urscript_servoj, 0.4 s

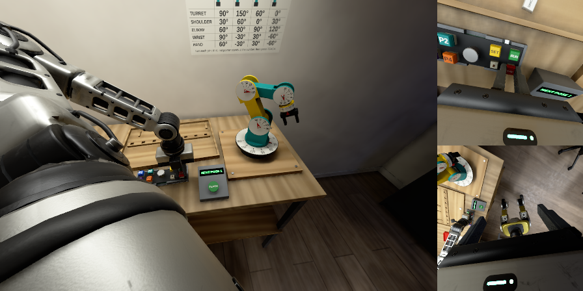R joints 156 -5 -140 47 -12 111 -146, 402 -41 536, 0 0 -100, 0 -100 0, 110. L joints 18 107 -55 134 75 -53 94, 230 385 42, 0 0 -100, 83 -56 0, 17. Torso joints 464. Base. Head 45 43. Camera 99 59 482, 52 52 -68, 71 -71 0
servoj([2.7289, -0.0867, -2.4510, 0.8166, -0.2095, 1.9406, -2.5473]) # right
rq_move(0) # right
servoj([0.3113, 1.8590, -0.9567, 2.3404, 1.3158, -0.9303, 1.6460]) # left
rq_move(215) # left
set_torso([0.464])
set_base([0.000, 0.000, 0.0000])
set_head([0.7845, 0.7511])

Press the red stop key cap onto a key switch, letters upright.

servoj([2.7300, -0.0857, -2.4510, 0.8214, -0.2095, 1.9375, -2.5467]) # right
servoj([0.3099, 1.8566, -0.9575, 2.3391, 1.3118, -0.9295, 1.6478]) # left
rq_move(181) # left
set_base([0.000, 0.000, 0.0002])
